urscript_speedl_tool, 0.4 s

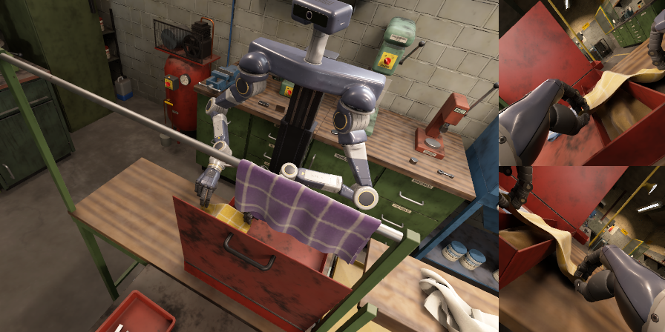R -50 841 692, -14 85 -51, -23 -53 -82, 0, tips 16 41 122, 23 56 125, 6 56 124, -10 42 59, -22 40 53. L 121 809 606, -32 85 -42, 52 53 67, 0, tips 16 -41 123, 23 -57 125, 6 -56 124, -10 -42 59, -21 -40 54. Base. Camera 873, 10 66 74, 99 -15 0

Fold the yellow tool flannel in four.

speedl(in_tool([0.000, -0.007, -0.002, 0.00, 0.00, 0.00]), a=5) # right
rq_move(192) # right
set_thumb([0.000, -0.022, 0.001]) # right
set_index([0.000, 0.018, 0.001]) # right
set_middle([-0.001, 0.018, 0.001]) # right
set_ring([0.000, -0.001, 0.008]) # right
set_little([-0.001, -0.002, 0.006]) # right
speedl(in_tool([0.000, 0.007, -0.002, 0.00, 0.00, 0.00]), a=5) # left
rq_move(192) # left
set_thumb([0.000, 0.025, 0.003]) # left
set_index([0.000, -0.019, 0.003]) # left
set_middle([0.000, -0.020, 0.002]) # left
set_ring([0.000, 0.001, 0.008]) # left
set_little([-0.001, 0.000, 0.003]) # left
set_base([0.000, 0.000, 0.000])
